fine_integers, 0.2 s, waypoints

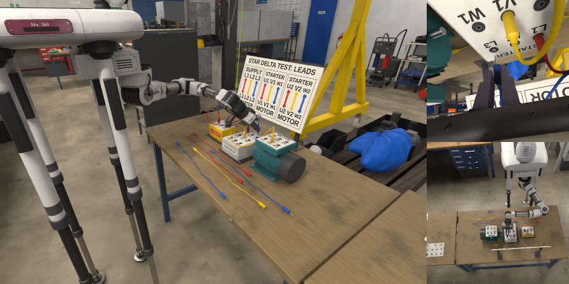R 728 -213 134, 67 -10 -74, 13 99 -1, 12. Base. Camera -18 -957 610, 49 74 -47, 83 -55 -1
72812,-21268,13444,1556,23980,-720,1176,0,0,0

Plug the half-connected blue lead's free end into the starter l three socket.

72812,-21268,13044,1557,23978,-718,0,-30,37,1
